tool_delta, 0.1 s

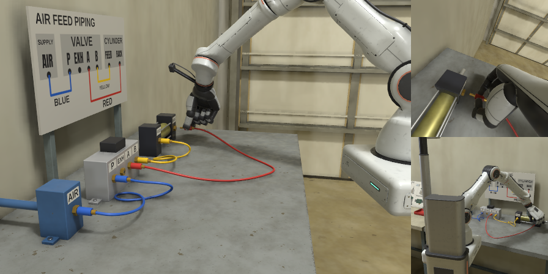R -60 339 1370, -31 95 -6, 26 15 95, 0, tips 24 50 154, 26 80 156, 9 63 89, -14 60 80, -31 59 72. Camera 1232, 0 26 97, 100 -1 0

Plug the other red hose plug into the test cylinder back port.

R506499504500501500501t502514494i503487493m500500500r500500500l501500500
